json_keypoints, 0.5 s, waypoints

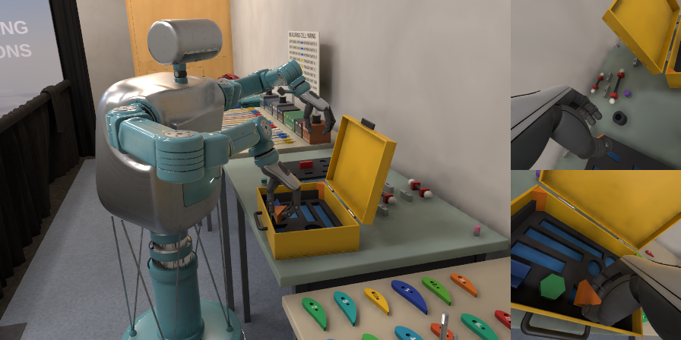R 444 -102 873, -23 -7 -97, 95 18 -24, 19, tips 14 29 124, 22 64 125, 4 61 125. L 425 332 983, 0 0 -100, -100 -1 0, 36, tips 15 -21 124, 21 -72 125, 4 -72 125. Base. Camera 822 -1072 1347, -39 86 -33, 92 40 -5
{"right": {"points": [471.2, -93.4, 990.1, 425.4, -105.8, 878.1, 462.9, -98.6, 868.9], "thumb": [14.1, 28.5, 124.0], "index": [21.7, 64.4, 125.4], "middle": [4.1, 61.0, 124.8]}, "left": {"points": [425.4, 331.8, 1103.3, 397.5, 331.5, 983.2, 453.5, 331.8, 983.3], "thumb": [14.8, -21.2, 124.4], "index": [21.4, -72.1, 125.4], "middle": [4.4, -72.3, 124.9]}, "base": [0.0, 0.0, 0.000]}

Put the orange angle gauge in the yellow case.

{"right": {"points": [471.5, -94.9, 974.4, 432.3, -106.1, 860.8, 455.9, -101.6, 855.0], "thumb": [16.8, 48.3, 118.1], "index": [19.9, 50.4, 120.5], "middle": [4.9, 55.1, 122.5]}, "left": {"points": [425.2, 331.6, 1103.3, 397.3, 331.4, 983.3, 453.4, 331.7, 983.4], "thumb": [15.0, -20.9, 124.4], "middle": [4.4, -72.3, 124.8]}, "base": [0.0, -0.3, 0.000]}
